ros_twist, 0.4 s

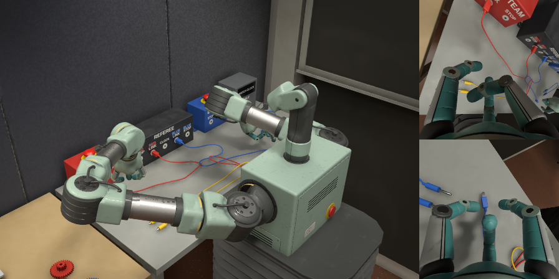R 409 -431 59, -49 -48 -73, -54 82 -17, 34, tips 0 -27 140, 24 14 146, 18 -10 95. L 515 197 166, 44 -25 -86, 75 -43 50, 34, tips 0 -29 102, 20 -11 147, -19 -11 147. Base. Camera -474 884 1027, 57 -63 -53, -73 -68 1

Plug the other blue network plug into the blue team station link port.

right_twist: {linear: {x: -0.013, y: -0.033, z: -0.085}, angular: {x: -0.02, y: 0.02, z: 0.00}}
right_gripper: {position: 0.034}
right_thumb: {thumb_x: 0.000, thumb_y: 0.000, thumb_z: 0.000}
right_index: {index_x: 0.000, index_y: 0.000, index_z: 0.000}
right_middle: {middle_x: 0.000, middle_y: 0.000, middle_z: 0.000}
left_twist: {linear: {x: 0.000, y: 0.000, z: 0.000}, angular: {x: 0.00, y: 0.00, z: 0.00}}
left_gripper: {position: 0.033}
left_thumb: {thumb_x: 0.000, thumb_y: 0.000, thumb_z: 0.000}
left_index: {index_x: 0.000, index_y: 0.000, index_z: 0.000}
left_middle: {middle_x: 0.000, middle_y: 0.000, middle_z: 0.000}
cmd_vel: {linear: {x: 0.000, y: 0.000}, angular: {z: 0.000}}
